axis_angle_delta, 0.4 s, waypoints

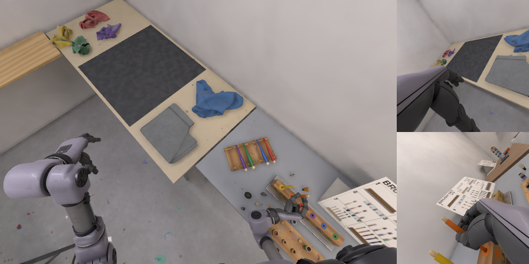R 113 -456 909, 65 -76 0, -76 -65 4, 7, tips 15 36 124, 22 59 125, 5 58 125, -11 38 58, -28 40 51. L 440 311 1122, 0 0 -100, -100 0 0, 96, tips 15 12 123, 26 -105 124, 5 -106 125, -16 -106 122, -40 -102 103. Base. Head -14 68. Camera 216 -13 1685, 37 -9 -93, -23 -97 0

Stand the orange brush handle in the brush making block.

right position: 0.0 0.0 -1.1; rotation: 0.91 0.35 -0.23 0.1; gripper: 0.0; thumb: 0.2 1.8 -0.7; index: -0.1 -1.0 -0.4; middle: 0.0 -0.8 -0.4; ring: 0.0 0.0 0.0; little: 0.0 0.0 0.0
